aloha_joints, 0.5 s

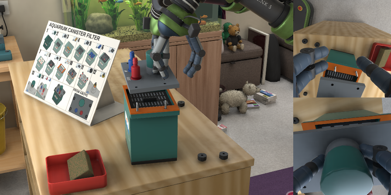R joints -27 33 70 -42 -110 -79, 648 -25 266, 8 0 -100, -9 100 -1, 45, tips 0 -30 144, 12 31 146, -12 33 147. L joints -7 16 108 -14 -85 -161, 618 186 323, 0 0 -100, 96 26 0, 40, tips 0 30 146, 12 -28 146, -12 -28 147. Torso joints 845. Base. Camera 736 1124 672, -5 -91 -40, -100 6 -2
[-0.124, 0.272, 1.891, -0.251, -1.483, -2.815, 0.32, 0.000, 0.030, 0.146, 0.012, -0.028, 0.146, -0.012, -0.028, 0.147, -0.475, 0.583, 1.227, -0.736, -1.924, -1.378, 0.36, 0.000, -0.030, 0.144, 0.012, 0.031, 0.146, -0.012, 0.033, 0.147, 0.845, 0.000, 0.000, 0.000]

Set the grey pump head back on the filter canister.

[-0.124, 0.270, 1.893, -0.250, -1.484, -2.815, 0.32, 0.000, 0.030, 0.146, 0.012, -0.028, 0.146, -0.012, -0.028, 0.147, -0.498, 0.595, 1.144, -0.717, -1.888, -1.310, 0.24, 0.000, 0.012, 0.122, 0.012, -0.006, 0.132, -0.012, -0.006, 0.132, 0.845, 0.000, 0.000, 0.000]
